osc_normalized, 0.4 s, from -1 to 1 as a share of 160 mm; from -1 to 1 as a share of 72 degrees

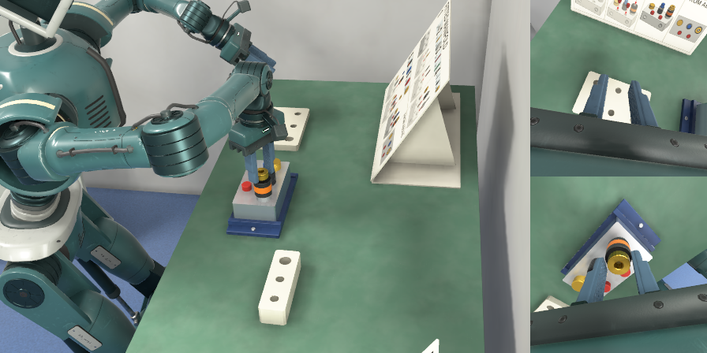R 433 -94 986, 0 0 -100, -73 -68 0, 34. L 469 274 1032, 76 -8 -64, -11 -99 0, 28. Base. Camera 460 -1264 1799, -1 82 -58, 100 -4 -8

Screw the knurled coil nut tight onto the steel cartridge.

[0.001, 0.002, 0.003, 0.000, 0.001, 0.663, 0.38, 0.000, 0.000, 0.000, 0.000, 0.000, 0.000, 0.50, 0.000, 0.000, 0.000]
